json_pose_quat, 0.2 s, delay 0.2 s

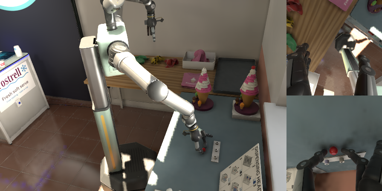R 492 -494 798, 34 -25 -91, 61 79 1, 36, tips 0 -28 145, 23 103 129, 0 26 146, -23 102 130. L 347 320 1244, 0 0 -100, 0 -100 0, 126, tips 0 76 145, 23 -74 147, 0 -74 147, -23 -74 147. Base. Camera 98 -1479 1902, 6 83 -55, 99 -13 -10
{"right": {"position": [0.492, -0.494, 0.798], "rotation": [0.207, 0.317, 0.923, -0.066], "gripper": 0.036, "thumb": [0.000, -0.028, 0.145], "index": [0.023, 0.103, 0.129], "middle": [0.000, 0.026, 0.146], "ring": [-0.023, 0.102, 0.130]}, "left": {"position": [0.347, 0.320, 1.244], "rotation": [0.001, 1.000, -0.001, -0.002], "gripper": 0.126, "thumb": [0.000, 0.076, 0.145], "index": [0.023, -0.074, 0.147], "middle": [0.000, -0.074, 0.147], "ring": [-0.023, -0.074, 0.147]}, "base": [0.000, 0.000, 0.000]}

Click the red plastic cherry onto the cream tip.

{"right": {"rotation": [0.207, 0.317, 0.923, -0.065], "gripper": 0.018, "thumb": [0.000, -0.022, 0.145], "middle": [0.000, 0.018, 0.146]}}
